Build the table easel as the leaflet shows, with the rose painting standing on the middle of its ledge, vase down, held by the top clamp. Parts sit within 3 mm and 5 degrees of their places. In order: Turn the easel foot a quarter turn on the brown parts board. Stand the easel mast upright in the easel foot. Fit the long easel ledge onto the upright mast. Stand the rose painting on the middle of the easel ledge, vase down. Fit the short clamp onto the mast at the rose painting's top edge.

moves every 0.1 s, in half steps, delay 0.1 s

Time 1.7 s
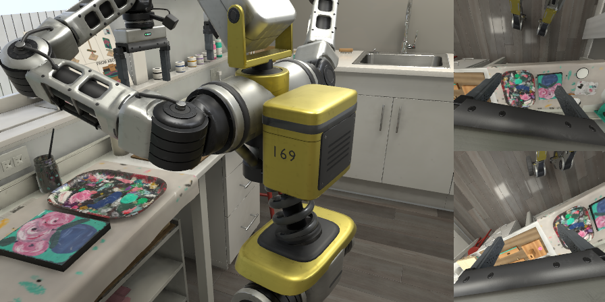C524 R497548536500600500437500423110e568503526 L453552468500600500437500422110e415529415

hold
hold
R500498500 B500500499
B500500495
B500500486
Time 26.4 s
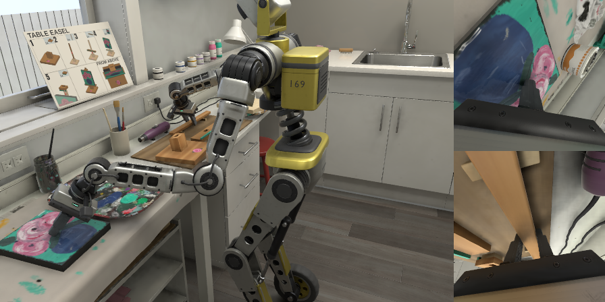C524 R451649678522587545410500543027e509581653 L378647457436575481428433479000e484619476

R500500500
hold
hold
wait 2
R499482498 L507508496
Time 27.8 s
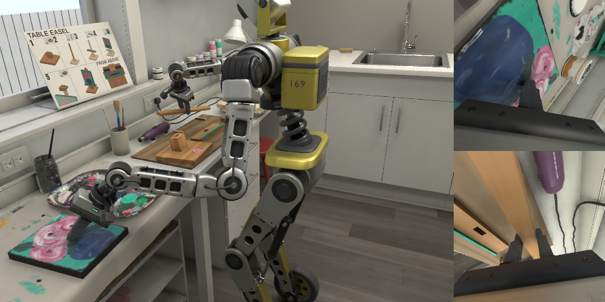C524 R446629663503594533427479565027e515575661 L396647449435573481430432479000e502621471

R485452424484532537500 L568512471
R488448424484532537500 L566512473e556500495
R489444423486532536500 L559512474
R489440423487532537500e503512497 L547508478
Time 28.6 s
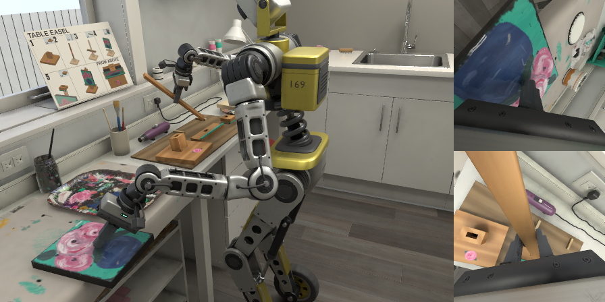C524 R441605631463590523480468593027e516578661 L414645441435574481429432479000e518620468

R483444428487530540500e470474486 L501432470482494516500
R482448429485530541500e467468486 L505424454471494527500
R486452431483530538500e464468483 L512422440460494534540
R487460432480528535500e465468480 L521434432452496536540
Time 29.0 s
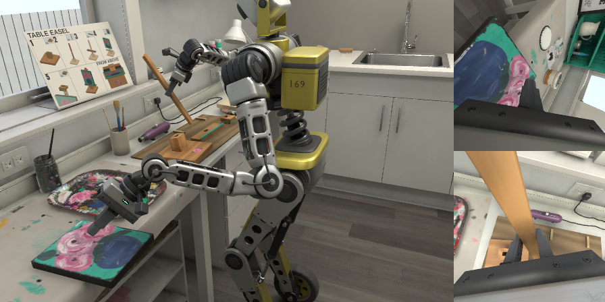C524 R437592613440576525515479597027e508572656 L415627431424554464444417492016e524619468

R491472437479524534500e470472481 L531452434447502537535
R496490449482518528500e479482484 L542484448448512531500
R502504462486514520500e485490489 L551516462453518522500
R503514479491508511500e493494495 L555548475465520511500
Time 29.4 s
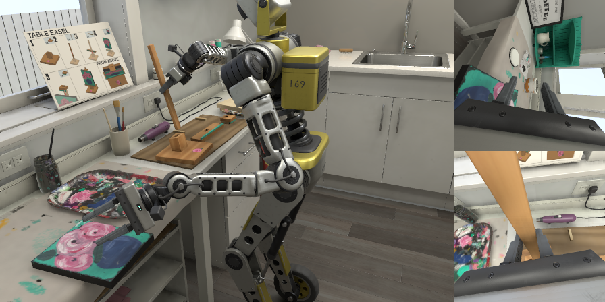C524 R436589601429565526532498595027e502568652 L424623420413520456465411529051e539615471

R503518492e499498498 L556572486479522503500
R502514499498500501500e503496503 L557582496492522499500
R502506499e501498502 L558584503500520497500
L559582510510518497500
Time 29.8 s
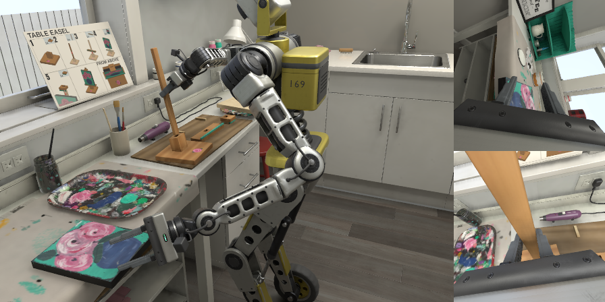C524 R436591600428564525533500594027e503567653 L437640418406516469471414542051e549605465

L555578519517518499500
L548566532525520505500
L537548547536524511500
L519522563542526519500
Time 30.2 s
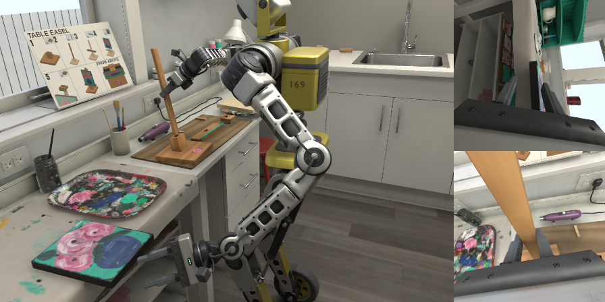C524 R436591600428565525533500594027e503567653 L447654424403517484478408531051e551601461

L501496572544526523500
L489480567537524521500
L486474554528518518500
L489482530516510510500
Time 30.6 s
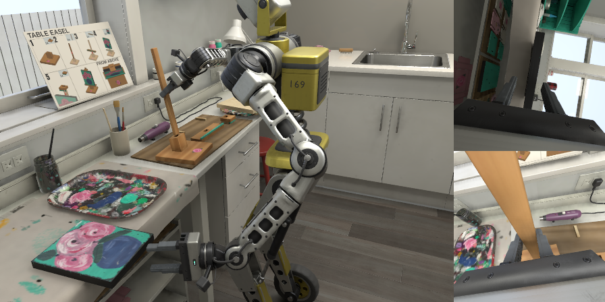C524 R436591600428565525533500594027e503567653 L447653438400503505497400504051e548599456

hold
hold
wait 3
L500502500
hold
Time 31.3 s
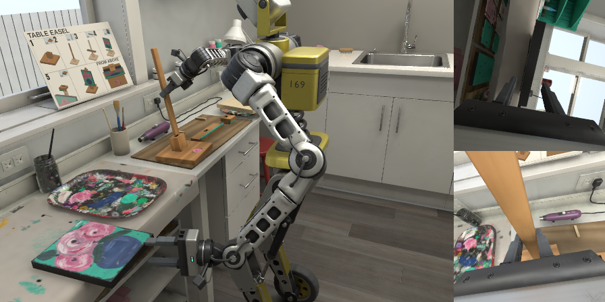C524 R436591600428565525533500594027e503567653 L446651440400500508500400500051e547599456

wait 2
R500500500
R499502498501500502500e498488501
R499506498e497484500
R500508500e500488503
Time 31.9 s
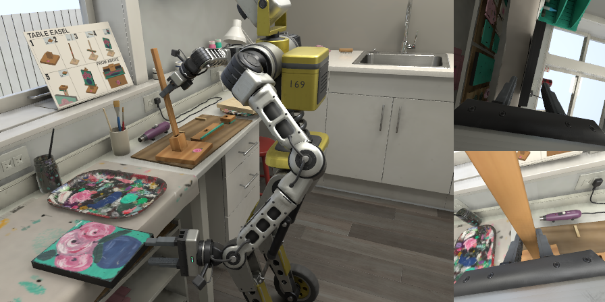C524 R436592600427564526533500594027e502565653 L446651441400500508500400500051e547599456

R503510500e500494500
R503510500
R502510499
R502512499
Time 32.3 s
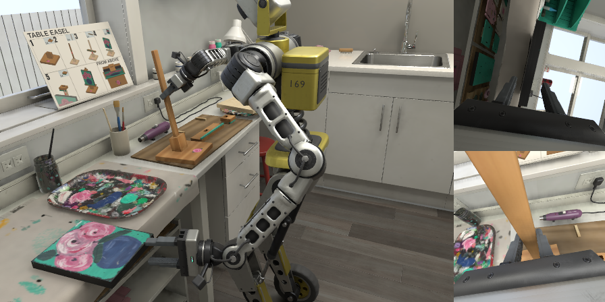C524 R436594600427564525533500594027e502565653 L446651440400500508500400500051e547599456

R502518499
R498496501
hold
hold
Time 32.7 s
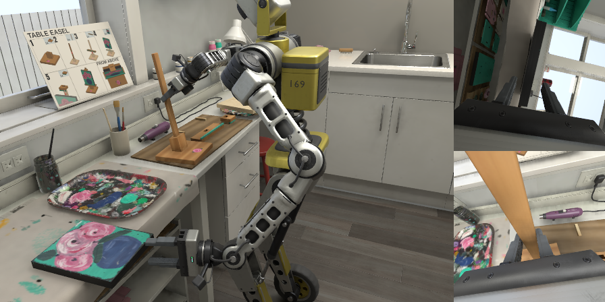C524 R436594600428564525533500594027e503565653 L446651441400500508500400500051e547599456

R499502498501500502500
hold
R500500500
hold
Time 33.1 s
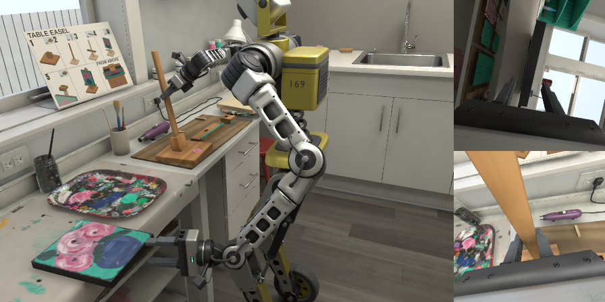C524 R436594600428564526533499594027e502565653 L446651441400500508500400500051e547599456

R500500500
R502502499
R502506499
R502508499
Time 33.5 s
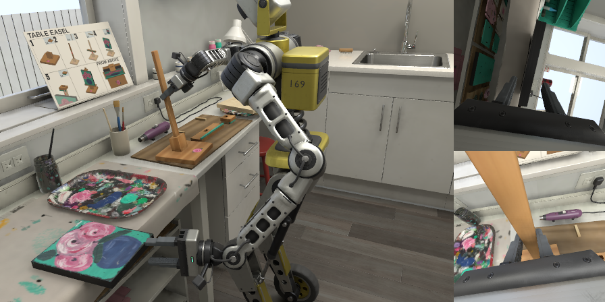C524 R436594600427564526533500594027e502566653 L446651441400500508500400500051e547599456

R502508499500498500500
R502510499
R503510500500500500500
R502510499
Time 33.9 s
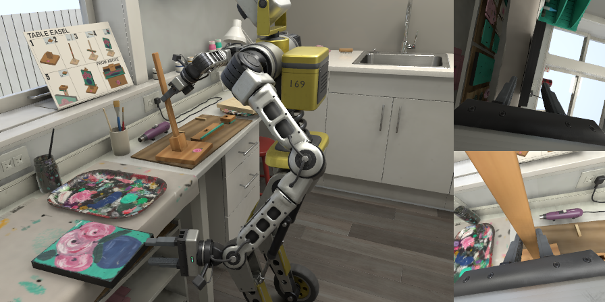C524 R437596600427564525532500595027e503567653 L446651441400500508500400500051e547599456

R502510499
R502510499
R502510499
R503510500
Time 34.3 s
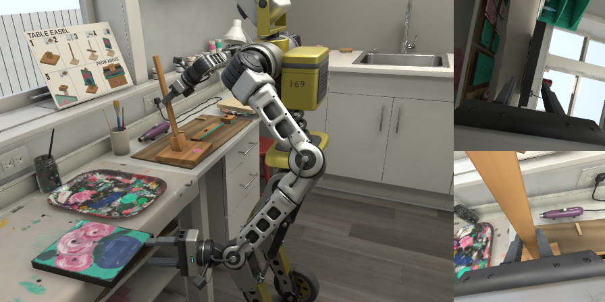C524 R437598600427564525532499595027e503568653 L446651441400500508500400500051e547599456

R503510500
R502510499
R502510499
R502508499
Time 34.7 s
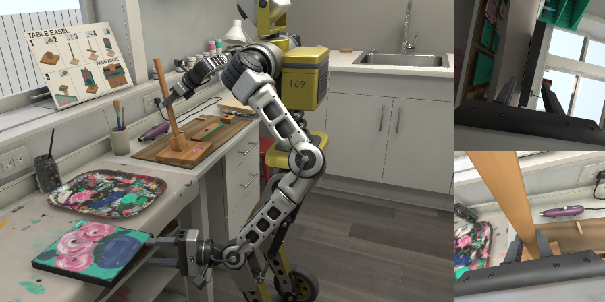C524 R437601600427564525532500595027e503569653 L446651441400500508500400500051e547599456

R503510500
R503510500
R502510499
R502510499
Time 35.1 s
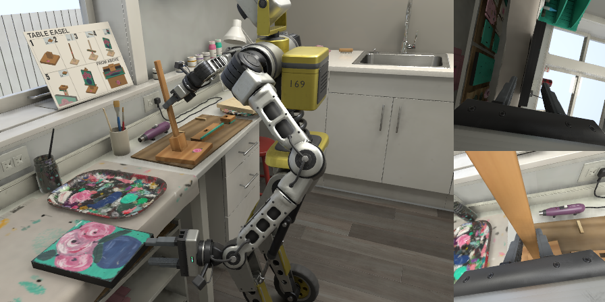C524 R438603599427564525532500595027e504571653 L446651441400500508500400500051e547599456

R502510499
R503510500
R503510500
R502510499
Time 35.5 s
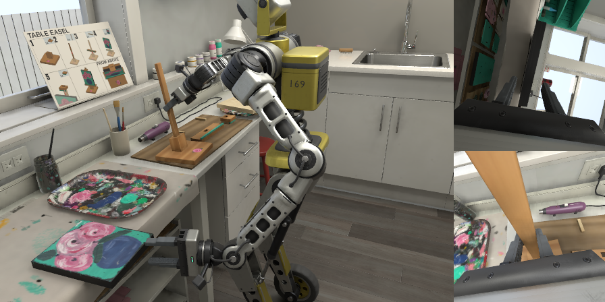C524 R438605599427564525532499595027e504572653 L446651441400500508500400500051e547599456

hold
hold
R500500500
hold
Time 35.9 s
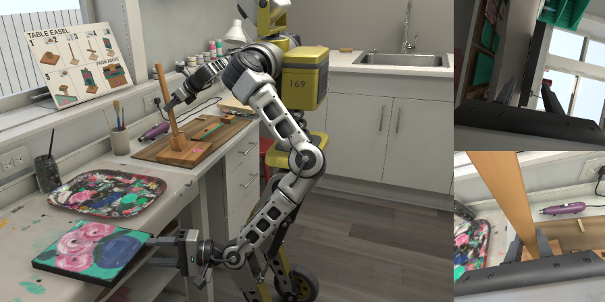C524 R438605599427563525532499595027e504572653 L446651441400500508500400500051e547599456

hold
hold
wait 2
R500500500500500500519
hold
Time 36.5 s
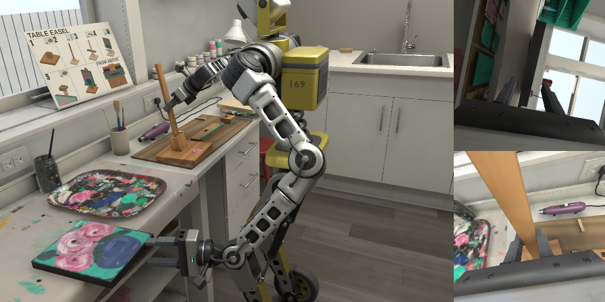C524 R438605599427564525532499595030e504572653 L446651441400500508500400500051e547599456

hold
hold
R503498500
R515488495
R528480492499500498500e496478501
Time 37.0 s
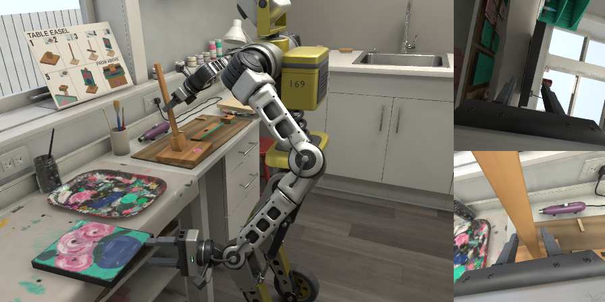C524 R440604599427564525532499595046e504571653 L446651441400500508500400500051e547599456

R539488493495502491500e497470505
R547504497489506483500e505486509
R551532504478512474500e520512517
R550556515469518463529
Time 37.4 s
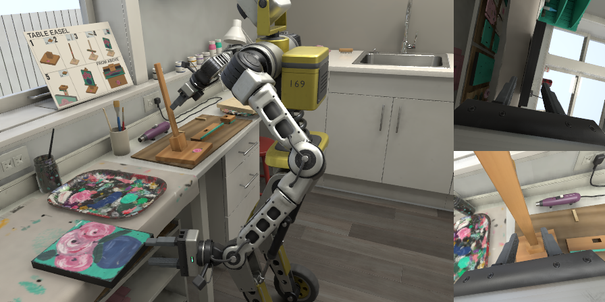C524 R448604598434571523535503594046e504568654 L446651440400500508500400500051e547599456

R548572525462524459500
R547574531458528457500
R545568538457534458500
R539556543458538463500
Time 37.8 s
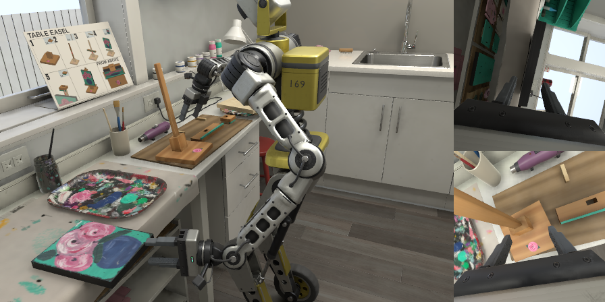C524 R459619604463593508556515582075e514575660 L446651441400500508500400500051e547599456

R534542550459542467500
R531532558460546468500
R527524566461550473500
R524518571462552477500
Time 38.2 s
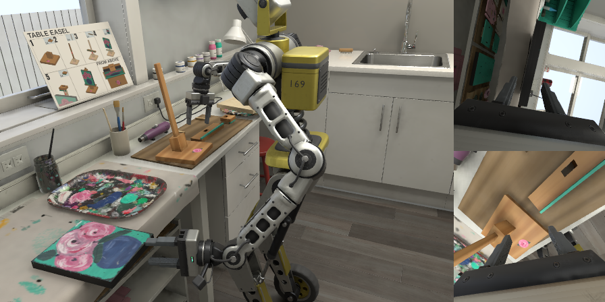C524 R467628618488598483586519547075e533579668 L446651440400500508500400500051e547599456

R522514576465554480500
R519512578466556482500
R519514581466558484500
R520516582467558486500
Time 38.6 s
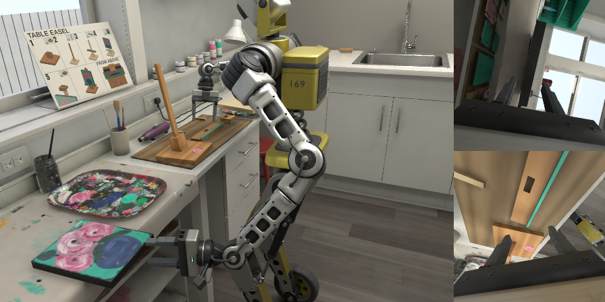C524 R471632635489591461599512502075e548578672 L446651440400500508500400500051e547599456

R521520580471554488500
R518524574475550492500
R515528561479542494500
R512526545486532496500
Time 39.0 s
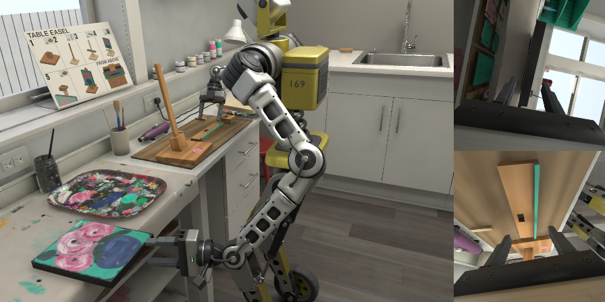C524 R475637651478583449593502463075e558577673 L446651441400500508500400500051e547599456

R507516523495516497500
hold
hold
hold
hold
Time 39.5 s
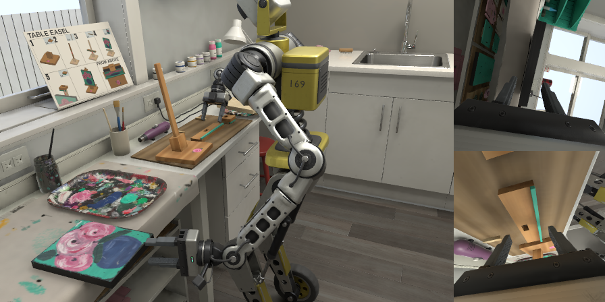C524 R476639654476582449590499456075e559577673 L446651441400500508500400500051e547599456

R499514498498500501500
R497528497
R500540497
R499546498501500502500
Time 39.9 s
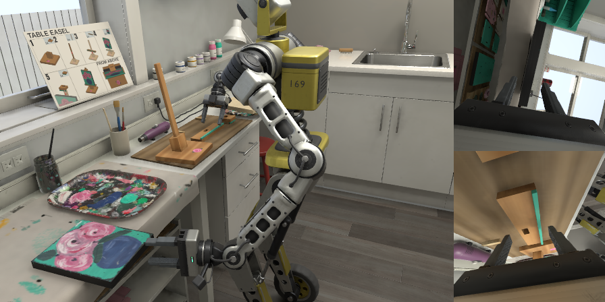C524 R476644654475582448590499456075e558579672 L446651441400500508500400500051e547599456

R500538500
R500524500e494502500
R500510500
hold
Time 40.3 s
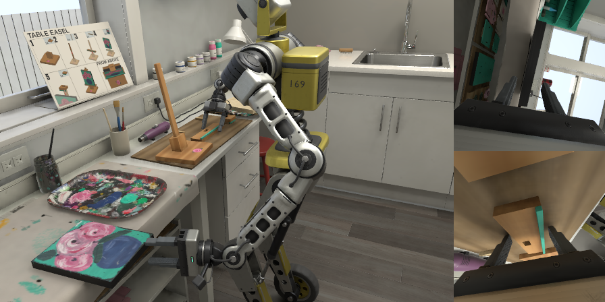C524 R476650653475582448590500456075e557581672 L446651441400500508500400500051e547599456

hold
R500502500500500500460
R500502500500500500460
R500500500500500500460
R502500499500500500490
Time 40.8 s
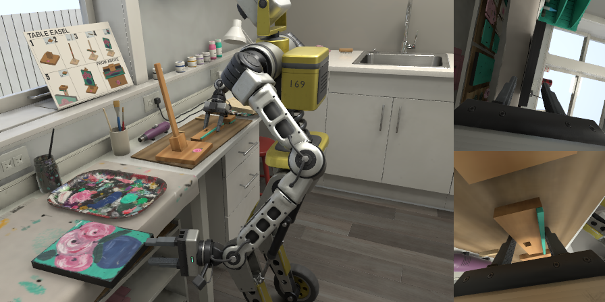C524 R476650653474582448590500456055e557581672 L446651441400500508500400500051e547599456

R500500500500500500490
R500500500500500500490
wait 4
R500484500
R499466498
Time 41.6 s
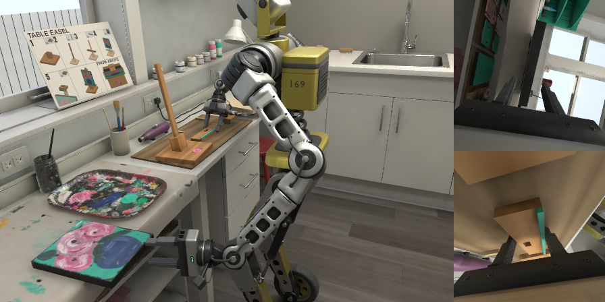C524 R476649653474582449590500456055e557580672 L446651441400500508500400500051e547599456

R493444495497500500500
R485430489496498501500
R470420481491496502500
R455416472488496502500
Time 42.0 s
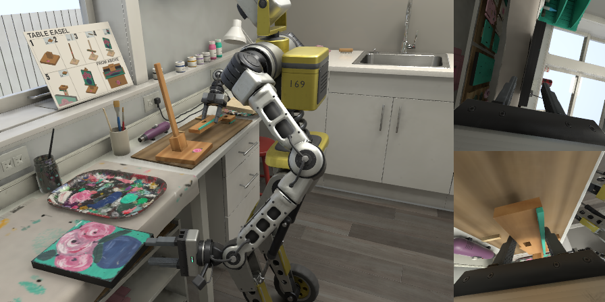C524 R472635651475580446590500457055e557576673 L446651441400500508500400500051e547599456

R439414468488498502500
R429414469487498500500
R423412474489500499500
R421410478492504499500
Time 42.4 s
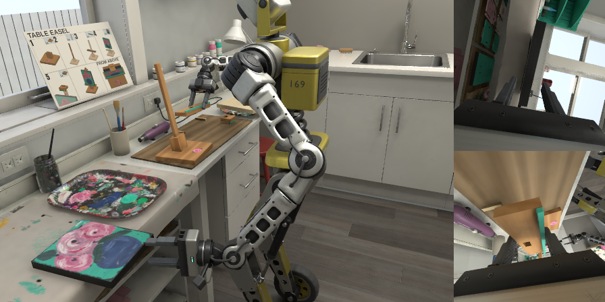C524 R457615645476575439591496459055e543575672 L446651441400500508500400500051e547599456

R423408481494508500500
R429406484496508498500
R435404482497508497500
R442402478499508496500
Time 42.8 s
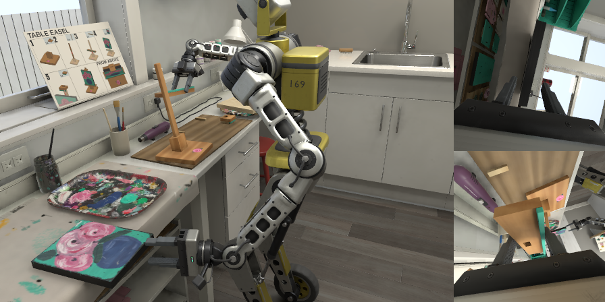C524 R442595641474574438588493454055e527569669 L446651441400500508500400500051e547599456

R450398472499506496500
R456396467499504496500
R467398458500500494500
R476400447502498493500
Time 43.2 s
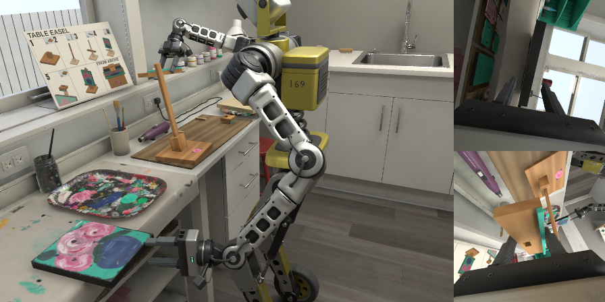C524 R432572633475575438587489452055e513557663 L446651441400500508500400500051e547599456

R487408435502492493500
R499418428505488493500
R510442423506484492500
R519468423505480490500
